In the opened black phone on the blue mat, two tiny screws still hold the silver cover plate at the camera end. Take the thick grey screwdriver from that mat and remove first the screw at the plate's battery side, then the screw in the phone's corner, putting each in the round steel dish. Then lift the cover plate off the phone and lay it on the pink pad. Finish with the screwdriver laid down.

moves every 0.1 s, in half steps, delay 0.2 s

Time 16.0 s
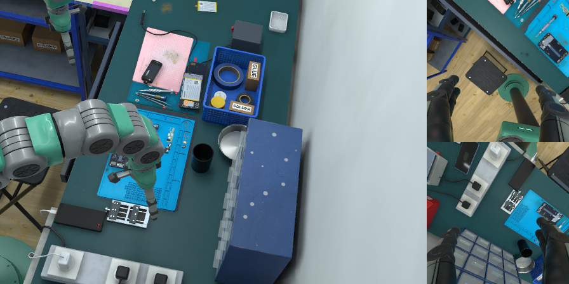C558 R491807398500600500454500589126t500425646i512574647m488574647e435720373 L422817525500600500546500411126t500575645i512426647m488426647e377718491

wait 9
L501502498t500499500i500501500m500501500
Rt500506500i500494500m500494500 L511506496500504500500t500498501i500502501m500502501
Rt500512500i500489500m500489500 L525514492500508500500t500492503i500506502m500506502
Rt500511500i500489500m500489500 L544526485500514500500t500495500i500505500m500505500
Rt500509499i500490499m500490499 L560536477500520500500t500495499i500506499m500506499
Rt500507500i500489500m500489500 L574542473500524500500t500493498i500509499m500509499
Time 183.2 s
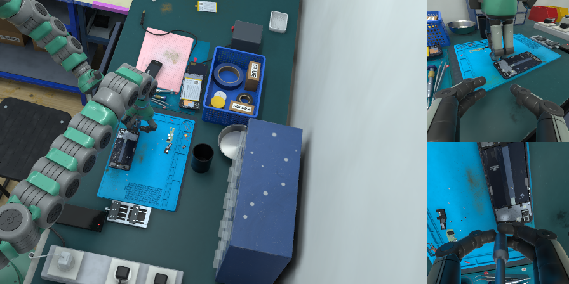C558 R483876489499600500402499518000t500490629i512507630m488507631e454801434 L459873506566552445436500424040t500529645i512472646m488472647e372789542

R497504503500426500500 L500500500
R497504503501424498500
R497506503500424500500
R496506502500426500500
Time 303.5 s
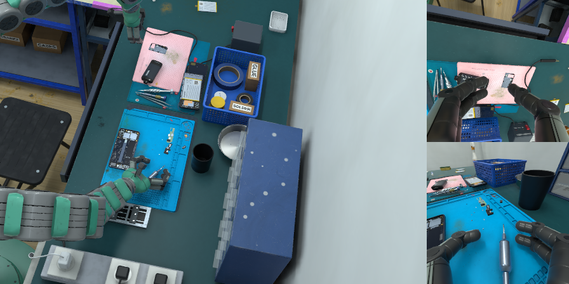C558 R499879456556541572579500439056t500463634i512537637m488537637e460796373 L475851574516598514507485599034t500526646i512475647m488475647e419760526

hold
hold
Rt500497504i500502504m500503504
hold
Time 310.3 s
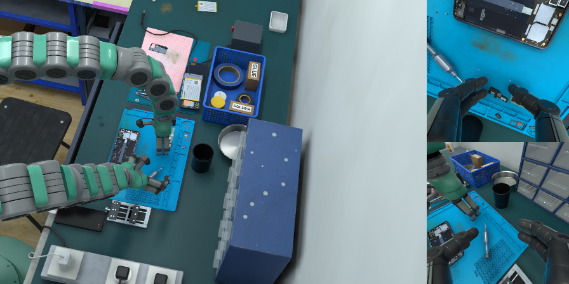C558 R498851436557564551567500425064t500459641i512540642m488541642e441754370 L502878477502599486488514598034t500526646i512475647m488475647e448775477

L500486503
L498470506
L493450515
L485438527
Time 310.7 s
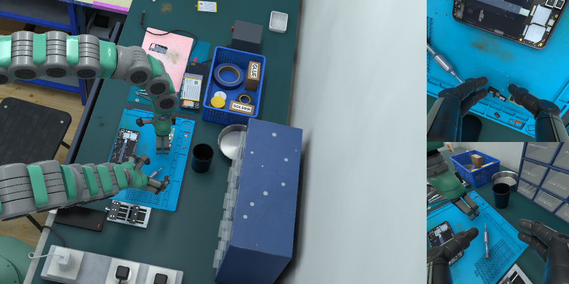C558 R498851436557564551567500425064t500459641i512540642m488541642e441754370 L502877477502599486488514598034t500526646i512475647m488475647e448774477

L469438550
L457444568
L454450571
L458458564499500502500
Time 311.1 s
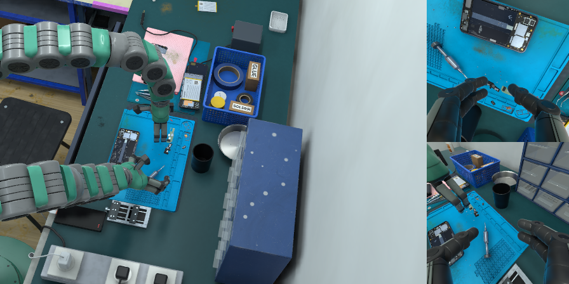C558 R499851436557564552567500425064t500459641i512540642m488541642e441754370 L498865483502599487488514598034t500526646i512475647m488475647e443765480

L469470550
L480480533
L490490515
hold
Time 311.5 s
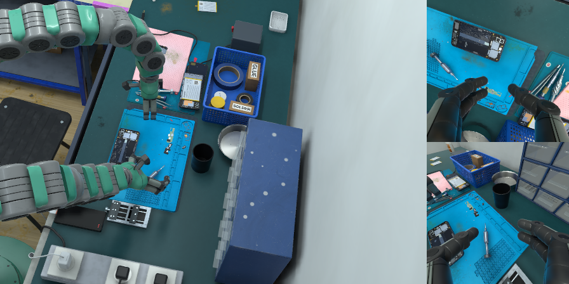C558 R498851436557564552567500425064t500459641i512540642m488541642e441754370 L489856497502599486488514598034t500526646i512475647m488475647e435756488

hold
hold
hold
hold
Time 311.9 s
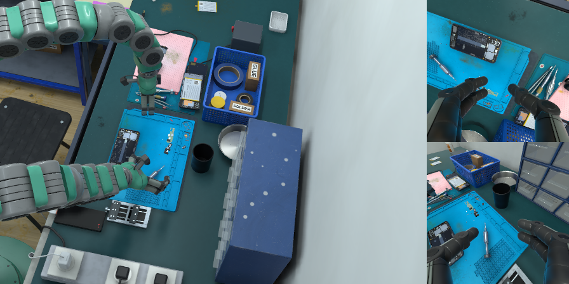C558 R498851436557564551567500425064t500459641i512540642m488541642e441754370 L488855499502599486488514598034t500526646i512475647m488475647e435756489

hold
hold
hold
hold
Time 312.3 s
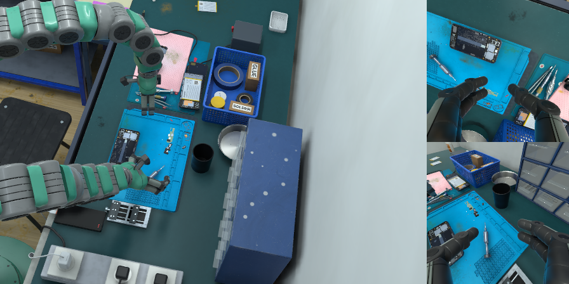C558 R498851436557564551567500425064t500459641i512540642m488541642e441754370 L488855499502599486488514598034t500526646i512475647m488475647e435756489

hold
hold
hold
hold
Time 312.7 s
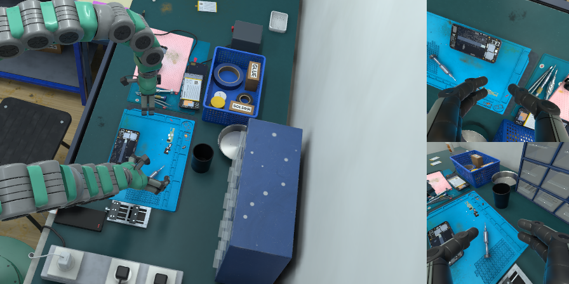C558 R498851436557564551567500425064t500459641i512540642m488541642e441754370 L488855499502599486488514598034t500526646i512475647m488475647e435756489

done
